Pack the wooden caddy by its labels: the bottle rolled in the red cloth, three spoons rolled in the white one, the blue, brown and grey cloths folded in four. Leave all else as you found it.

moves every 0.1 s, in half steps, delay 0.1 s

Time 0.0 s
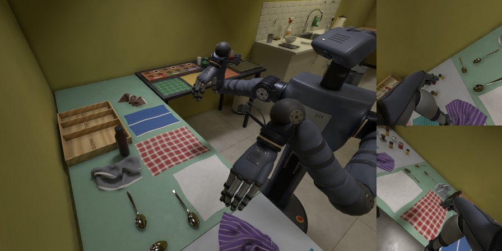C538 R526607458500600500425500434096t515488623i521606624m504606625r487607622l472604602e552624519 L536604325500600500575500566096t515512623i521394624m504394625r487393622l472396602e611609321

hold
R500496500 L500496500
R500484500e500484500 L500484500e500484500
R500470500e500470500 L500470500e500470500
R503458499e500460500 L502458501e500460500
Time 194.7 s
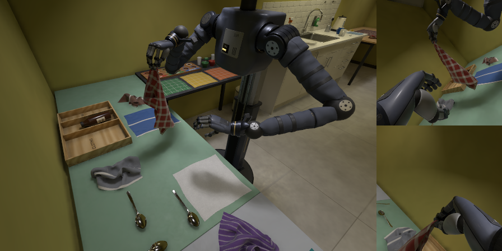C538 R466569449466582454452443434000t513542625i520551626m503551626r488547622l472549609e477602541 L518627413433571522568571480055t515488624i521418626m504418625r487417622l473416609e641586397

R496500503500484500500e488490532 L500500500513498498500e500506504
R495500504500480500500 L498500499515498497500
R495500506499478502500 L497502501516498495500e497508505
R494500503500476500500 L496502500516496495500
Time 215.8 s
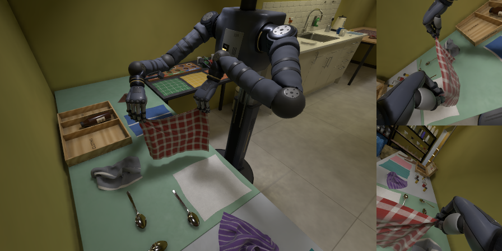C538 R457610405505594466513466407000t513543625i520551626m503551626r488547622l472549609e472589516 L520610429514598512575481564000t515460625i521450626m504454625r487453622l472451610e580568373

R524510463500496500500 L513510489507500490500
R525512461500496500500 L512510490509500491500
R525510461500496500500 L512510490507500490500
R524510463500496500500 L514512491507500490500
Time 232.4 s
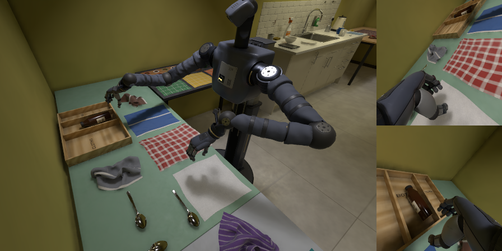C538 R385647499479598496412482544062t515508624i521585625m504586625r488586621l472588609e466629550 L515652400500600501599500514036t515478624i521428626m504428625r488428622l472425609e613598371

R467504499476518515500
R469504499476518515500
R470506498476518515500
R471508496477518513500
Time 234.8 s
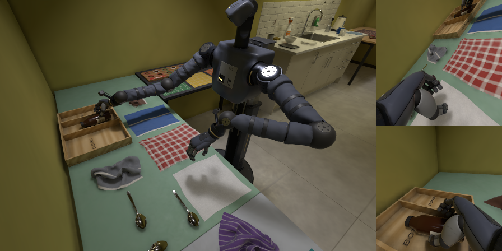C538 R361662492443576469445492583062t515508624i521585625m504586625r488586621l472588609e469631533 L515652400500600501599500514036t515478624i521428626m504428625r488428622l472425609e613598371

R502506492
R503504490
R506504489
R506502489
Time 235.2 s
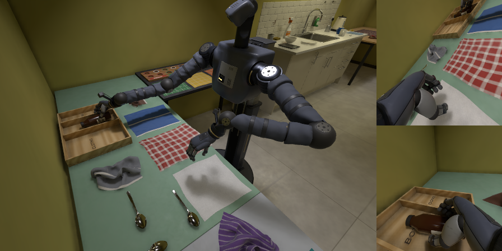C538 R362663491443576470446492584062t515508624i521585625m504586625r488587621l472589609e469631531 L515652400500600501599500513036t515478624i521428626m504428625r488428622l472425609e613598371

R506504489
R504504488 L500500500
R503506490r500499500
R500504496
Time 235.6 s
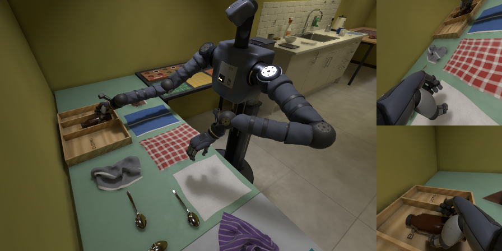C538 R363664488443576470446492584062t515508624i521585625m504586625r488586621l472588609e469631529 L515652400500600501599500513036t515478624i521428626m504428625r488428622l472425609e613598371

R500506500
R500508500
R500512500
R497512501
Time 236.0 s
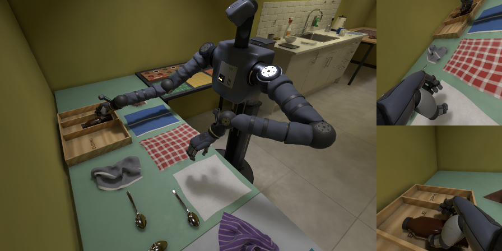C538 R363666488443576470446492584062t515508624i521585625m504586625r488586621l472588609e470631529 L515652400500600501599500514036t515478624i521428626m504428625r488428622l472425609e613598371

R497510501
R499510502
R499510502
R500510500
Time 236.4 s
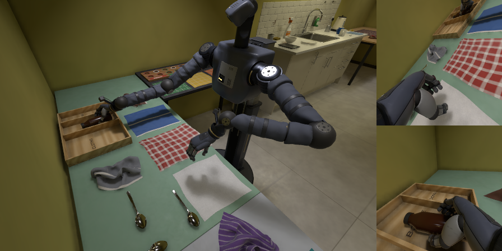C538 R362668488443576470446492584062t515508624i521585625m504586625r488586621l472589609e470631528 L515651400500600501599500514036t515478624i521428626m504428625r488428622l472425609e613598371

R500510500
R499510502l500499501
R500508500
R498504499
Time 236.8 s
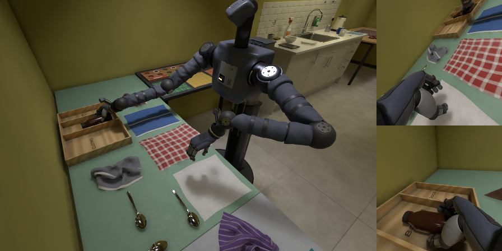C538 R362670489443577470446492584062t515508624i521585625m504586625r488586621l473589609e470631528 L515652400500600501599500514036t515478624i521428626m504428625r488428622l472425609e613598371

Rl500499500
hold
Rl500499500
Rl499502499
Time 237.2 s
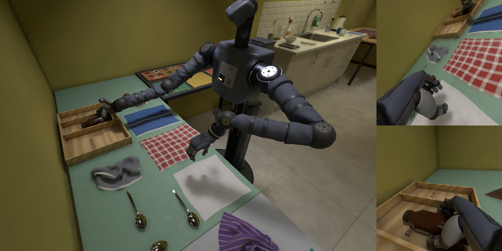C538 R362670488443576470446492584063t515508624i521585625m504586625r488586621l474584611e470630527 L515652400500600501599500514036t515478624i521428626m504428625r488428622l472425609e613598371

Ri500497500m500497500r500497500l499506498
Ri500489500m500489500r500489500
Ri500488500m500488500r500488500
Ri500488500m500488500r500488500
Ri500489500m500488500r500488500
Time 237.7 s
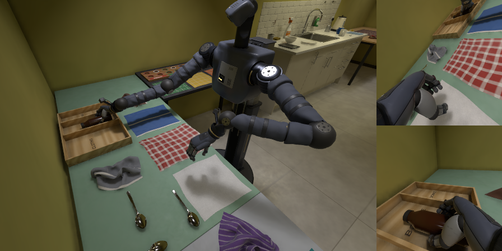C538 R362670488443576470446492584052t515508624i521574625m504575625r488575622l473587610e470630527 L515652400500600501599500514036t515478624i521428626m504428625r488428622l472425609e613598371

Rt500508500i499498500m500501500r500497500
Rt501519499i499497499m500502499l499503499
Rt501529497i499494498m500501498
Rt501524497i500490497m500496498r500497499
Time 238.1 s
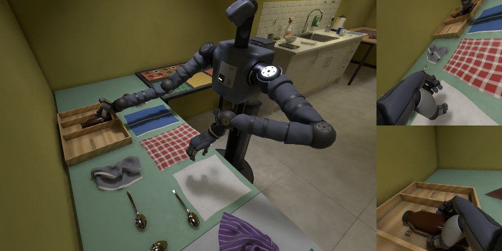C538 R362670488443576470446492584048t516511625i521575626m504575625r488572622l473587610e470630527 L515652400500600501599500514036t515478624i521428626m504428625r488428622l472425609e613598371

Rt500524496i500484496m500490497r500494499l499502499
Ri500483496
Ri499484497m500491498
hold
hold
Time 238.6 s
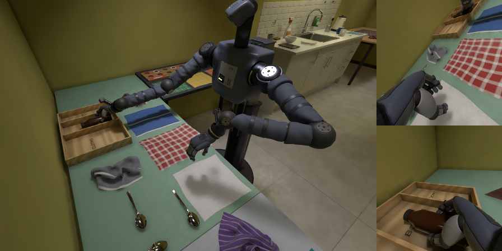C538 R362670488443576470446492584047t516511625i521573625m503573625r487570622l473586610e470630527 L515652400500600501599500514036t515478624i521428626m504428625r488428622l472425609e613598371

R502492501
R502484501
R502472501
R503466499
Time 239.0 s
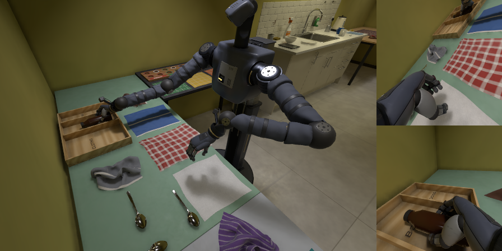C538 R362666489443576470446492584047t516510625i521573625m503573625r487569622l473586610e470631528 L514652400500600501599500513036t515478624i521428626m504428625r488428622l472425609e613598371

R503462499
R502462501
R501468503
R501472503
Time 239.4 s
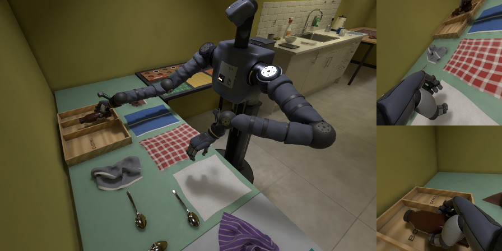C538 R363659489443576470446492584047t516510625i521573625m503573625r487569622l473586610e469630530 L515652400500600501599500514036t515478624i521428626m504428625r488428622l472425609e613598371

R502478501e494494508
R502484501t499525496i500486497
hold
hold
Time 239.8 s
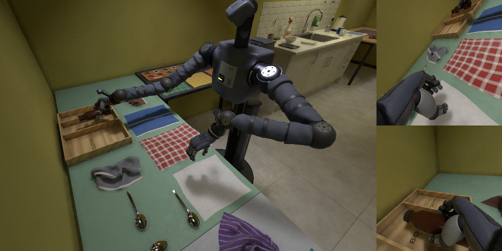C538 R363656489443576470446492584047t515510625i521573625m503573625r487570622l473586610e468629531 L515652400500600501599500514036t515478624i521428626m504428625r488428622l472425609e613597371

hold
R514488498500496500500
R533476497500490500500
R550464495500484500500
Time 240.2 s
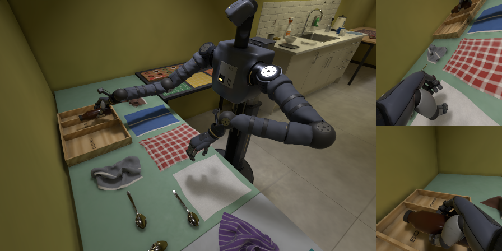C538 R366654488444576468443492582047t515510625i521573625m503573625r487570622l473586610e469632534 L514652400500600501599500514036t515478624i521428626m504428625r488428622l472425609e613597371

R563458492500478500500
R571462490500476500500
R572472488500476500500
R571484485500472500500e519522550
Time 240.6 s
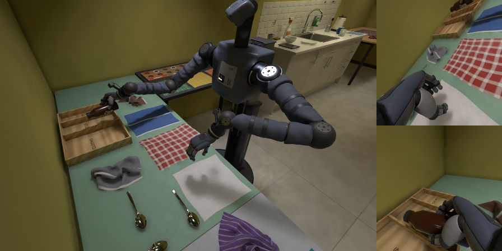C538 R383646485451576458428492569047t515510624i521573625m503573625r487570622l473586610e474639544 L515652400500600501599500513036t515478624i521428626m504428625r488428622l472425609e613597371

R572494483500470500500e520520553
R573500482498470499500
R574500480498470499500
R575500478500468500500
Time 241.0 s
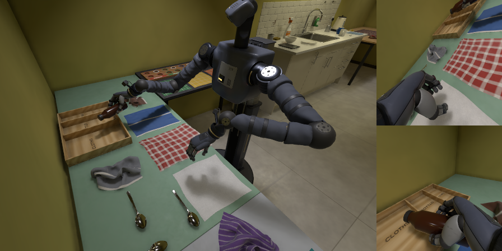C538 R397645481460576449416492554047t515510624i521573625m503573625r487570622l473586610e479643555 L515652400500600501599500513036t515478624i521428626m504428625r488428622l472425609e613598371

R576502475500468500500
R575502474501468498500e517506536
R575502474501470498500e514502534
R575502474498470499500e514504530
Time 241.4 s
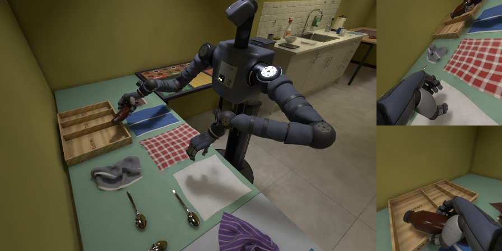C538 R415646475473577442406492533047t514510624i521573625m503573625r487570622l473586610e483645562 L515651400500600501599500514036t515478624i521428626m504428625r488428622l472425609e613598371

R577504470498468499500e516504526
R577504470500468500500e513502523
R576504472500470500500m501493499e509500521
R576506472500470500500
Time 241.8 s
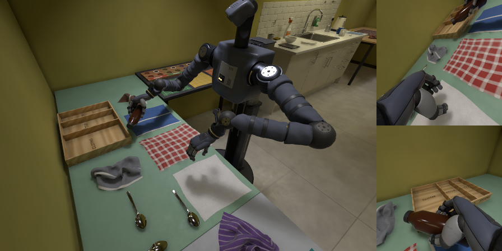C538 R432647469488576437401492510047t514510624i521573625m503573625r487570622l473587610e486646568 L515652400500600501599500514036t515478624i521428626m504428625r488428622l472425609e613598371

R572504470500470500500
R571506472501470498500
R571504472498468499500
R570506474498468499500
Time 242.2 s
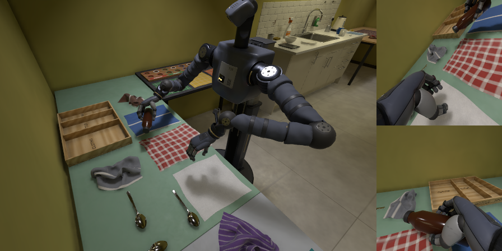C538 R449649462503576435401492486047t514510624i521573625m504573626r487570622l473587610e488646570 L515652400500600501599500514036t515478624i521428626m504428625r488428622l472425609e613598371

R568506474500470500500
R566508473500472500500
R565510475500472500500e497498501
R564520477500476500500e502500501
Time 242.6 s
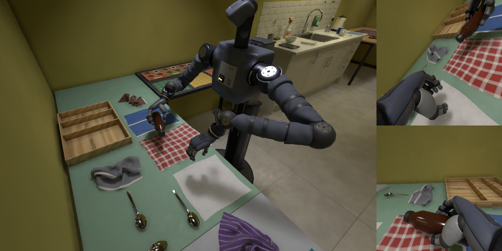C538 R464651456517576438407492465047t514510624i521573625m504573626r487570622l473587610e488646570 L515652400500600501599500514036t515478624i521428626m504428625r488428622l472425609e613598371

R561530478500480500500
R560542480499480497500
R558550480498482499500
R552550482500484500500
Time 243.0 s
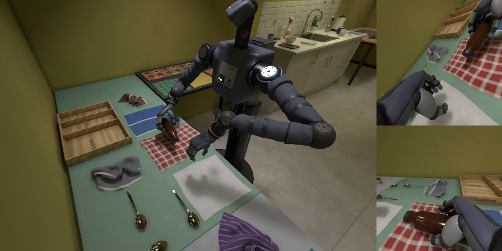C538 R478660452526576441413492451047t514510624i521573625m504573626r487570622l472587610e492649570 L515652400500600501599500514036t515478624i521428626m504428625r488428622l472425609e613598371

R544546485500486500500
R531536489500490500500
R522524493500492500500
R511510497
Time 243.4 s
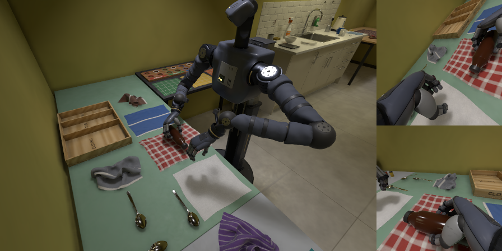C538 R486668449531576443418492444047t514510624i521573625m504573626r487570622l472587610e495651569 L515652400500600501599500514036t515478624i521428626m504428625r488428622l472425609e613598371

Rt501525496
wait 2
R500500500
R500504500
R502506501
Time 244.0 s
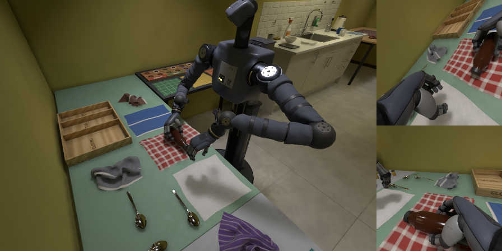C538 R486669449531576443418492443047t514510624i521573625m504573626r487570622l472588610e496651569 L515652400500600501599500514036t515478624i521428626m504428625r488428622l472425609e613598371

R501506503
R499506502
R499508502
R500506500501500498500
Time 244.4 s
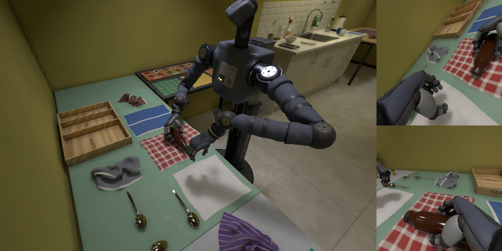C538 R486671449531576443418492443047t514510624i521573625m504573626r487570622l472588610e496651570 L515652400500600501599500514036t515478624i521428626m504428625r488428622l472425609e613598371

R500506500
R500506500
R500508500t502526496m500493498r501495499
R500508500
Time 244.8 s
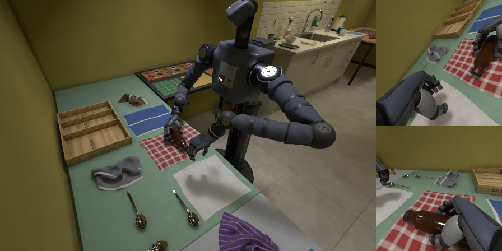C538 R486672449532576443418492443047t515510625i521573625m504573626r487570622l472588610e496651570 L515651400500600501599500514036t515478624i521428626m504428625r488428622l472425609e613598371

hold
R500498500
hold
hold
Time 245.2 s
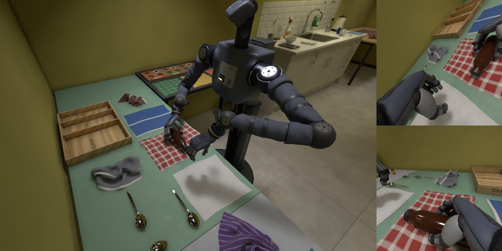C538 R486672449532576444418493443047t516510625i521573625m504573626r488569622l472588610e496652570 L515652400500600501599500514036t515478624i521428626m504428625r488428622l472425609e613598371

hold
hold
R500500500t499526496m501493498
Rt499513499i500493499m500496499r500498499l500501500
Rt501500500i500500501m499500500r500499500l500501500
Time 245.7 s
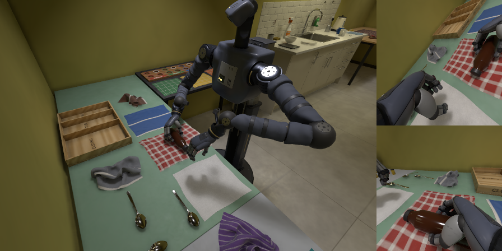C538 R486672449532576444418493443048t516510625i521573626m504573626r488569622l472588610e496652570 L515652400500600501599500514036t515478624i521428626m504428625r488428622l472425609e613598371

Rt500499500i500502500m500502500r500501500l500501500
Rt500498500i500503500m500503500r500503500l500502499
Rt500497500i500504499m500504500r500504500l500504499
Rt500493500i500511500m500511500r500512500l500508497
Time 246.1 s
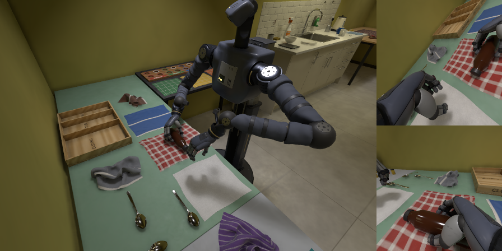C538 R486672449532576444418493443056t516506625i521577625m503577626r488573622l472591608e496652570 L515652400500600501599500514036t515478624i521428626m504428625r488428622l472425609e613598371

Rt499493500i500513500m500514500r500514500l500509497
Rt499497500r500514500l500505498
Rt499502500r500509499l500501500
Rl500498501
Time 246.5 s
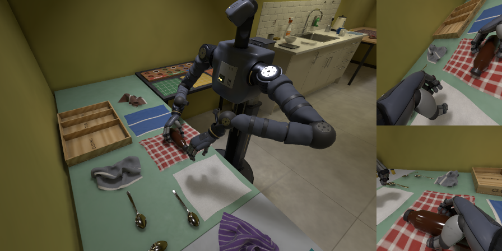C538 R486672449532576444418493443072t515502625i521589626m503589626r488588622l472597606e496652570 L515652400500600501599500514036t515478624i521428626m504428625r488428622l472425609e613598371

Rl500496502
Rm501500500l500495502
hold
hold
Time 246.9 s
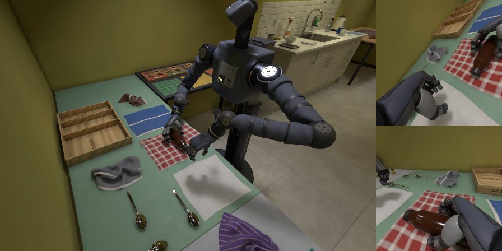C538 R486672449532576444418493443070t515504625i521589626m504590626r488590621l472591608e496652570 L515652400500600501599500514036t515478624i521428626m504428625r488428622l472425609e613598371

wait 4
R501494503
R501484503
R498474504
R497468505
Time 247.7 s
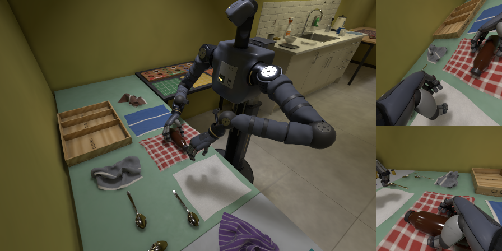C538 R486668449532576444418493443070t515504625i521589626m504590626r488590621l472591608e495651570 L515652400500600501599500514036t515478624i521428626m504428625r488428622l472425609e613598371

R498466508
R498466508
R497470505
R498474504
